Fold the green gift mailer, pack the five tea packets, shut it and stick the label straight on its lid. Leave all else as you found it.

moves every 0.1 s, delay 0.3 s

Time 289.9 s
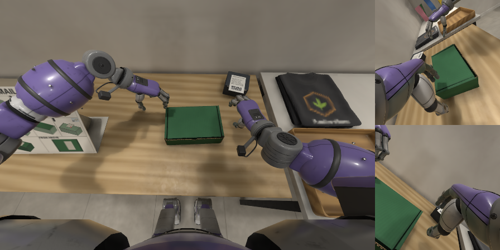C562 R548610325492587548484451586057t515510625i521582626m504582625r487582622e617562244 L465608332500600499402500479067t515495624i523412625m506412625r490459566e397562275 E500562

R515513527519503503500t500503500i500494500m500495500r500495500e483529496 L501501501
R514513527519503502500t500504500m500496500r500496500
R514513527519503502500t500505500i500496500m500495500r500495500
R513513529519503503500t500505500m500496500
R510517530517503503500t500503499i500497499m500499500
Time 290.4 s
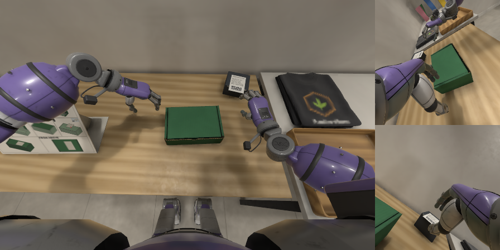C562 R560615341491566574491425566041t515518625i521573626m504574625r487575622e613570239 L461608329500600500402500479067t515495624i523412625m506412625r490459566e391559269 E500562

R504524534510501501500t501510498i500494499m500498500
R501529535504500500500t500502500i500499500m500499500
R500520524i500501500m500499500
R500508509
Ri500502500
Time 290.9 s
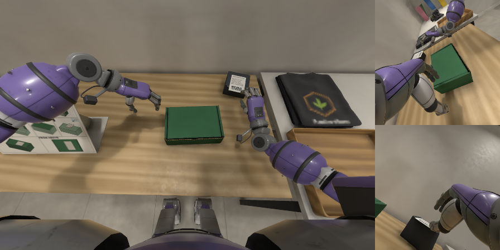C562 R564624358491547588495412547027t516526624i521567625m504570625r487571622e599583250 L461607329500600500402500479067t515495624i523412625m506412625r490459566e391559269 E500562

hold
hold
hold
hold
L499501500
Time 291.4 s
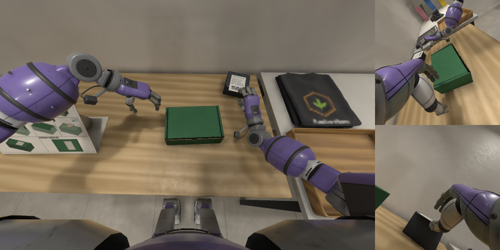C562 R564626360491547588495412547031t515524625i521570625m504570625r487571622e597584252 L461607329500600500402500479067t515495624i523412625m506412625r490459566e391559269 E500562

hold
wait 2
Lt504498501i501497500m500499500
Lt531480500i501484497m500488501r500501507
Lt552455487i502464488m499468498r498492534
Lt551432468i502457480m498447486r495451554
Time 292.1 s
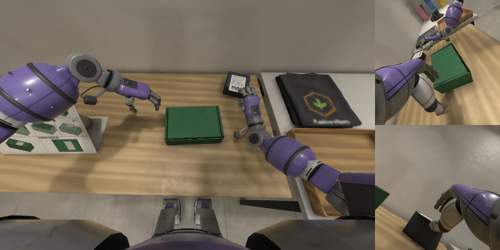C562 R564626360491547588495412547032t515524625i521570625m504570625r487571622e597584252 L460608329500600500402500479067t515495624i523412625m506412625r490459566e391559269 E500562

Lt519424454i502466480m498454482r492407533
Lt490440460m499471484r493404498
Lt481466476i500492493m499489491r498439477
Lt488487492i500494494m500492492r500478483
Lt494496499i500495495r500494494
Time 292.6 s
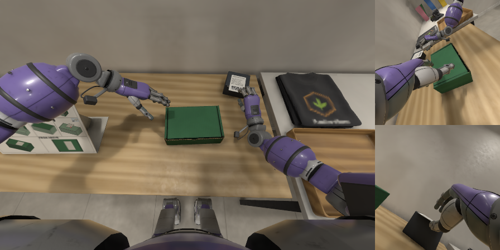C562 R564626360491547588495412547032t515524625i521570625m504570625r487571622e597584252 L460608329500600500402500479036t570410583i526363604m505355610r483378615e391559269 E500562

R500504505 Lr500498498
R500510513 Lt498499500i500497496
R499512520
R498508524 Lt500500499
R498504523 Lt501500500
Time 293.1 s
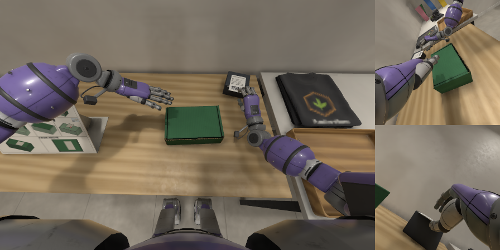C562 R564627362491547588495412547032t515524625i521570625m504570625r487571622e596584253 L460608329500600500402500479029t556396575i527357598m505347602r482355597e391559269 E500562

R497502520 Lt500500499
R498501514
Lt499500500
hold
hold
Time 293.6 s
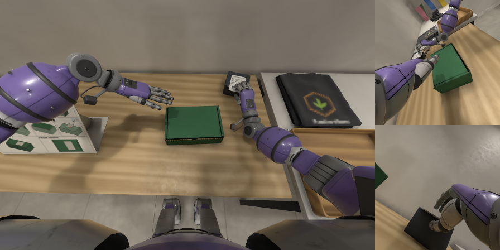C562 R562631373491547588495412547032t515524625i521570625m504570625r487571622e589586263 L460608329500600500402500479029t556396574i526356597m505347602r482355597e391559269 E500562

Rt500506500i500496500m500495500r500495500
hold
Rt500506500i500496500m500495500r500495500
Rt500505500i500496500m500495500r500495500
Rt500505500i500496500m500495500r500495500
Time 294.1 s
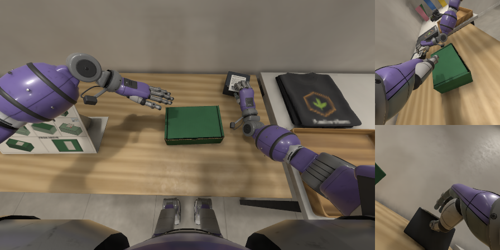C562 R562631373491547588495412547027t515526625i521569625m504568625r487569622e588586264 L460608329500600500402500479029t555396574i526356597m505347602r482355597e391559269 E500562

Rt500505500i500496500m500495500r500495500
Rt500505500i500496500m500495500r500494500
Rt500505500i500496500m500495500r500495500
Rt500505500i500495500m500495500r500494500
Rt500505500i500495500m500495500r500494500
